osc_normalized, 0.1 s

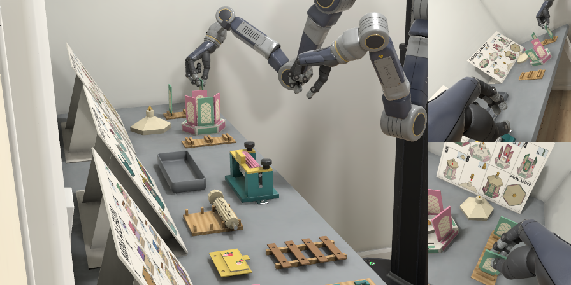R 397 -511 108, 9 31 -95, 96 -27 0, 0, tips 15 40 125, 25 53 126, 7 54 125, -10 40 61, -21 40 55. L 441 130 210, 17 -29 -94, -47 81 -34, 16, tips 15 -31 125, 23 -63 126, 7 -62 125, -10 -40 66, -21 -39 59. Base. Camera 1459 1535 630, -45 -84 -30, -87 48 -4

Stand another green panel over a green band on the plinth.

[0.000, 0.001, 0.027, 0.000, 0.000, 0.000, 1.00, 0.000, 0.000, 0.000, 0.000, 0.000, 0.000, 0.000, 0.000, 0.000, 0.000, 0.000, 0.000, -0.001, 0.004, -0.006, 0.000, 0.000, 0.000, 0.000, 0.000, 0.000, 0.66, 0.000, 0.000, 0.000, 0.000, 0.000, 0.000, 0.000, 0.000, 0.000, 0.000, 0.000, 0.000, 0.000, 0.000, 0.000, 0.000, 0.000, 0.000]
